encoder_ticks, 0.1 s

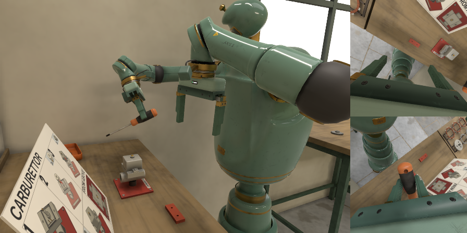R joints 90 35 -79 95 146 -97 104, 435 -64 237, -29 49 -82, 31 86 40, 33. L joints 96 59 -67 132 153 -131 -28, 342 230 286, 3 -5 -100, 50 -87 6, 110. Torso joints 369. Base. Camera 554 780 444, -26 -94 -23, -96 26 3
3072,2448,1150,3135,3711,940,3226,33,3139,2724,1286,3546,3786,563,1727,110,369,0,0,2048

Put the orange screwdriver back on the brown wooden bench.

3046,2463,1176,3130,3673,877,3061,0,3159,2734,1254,3544,3809,529,1738,110,369,0,0,2048
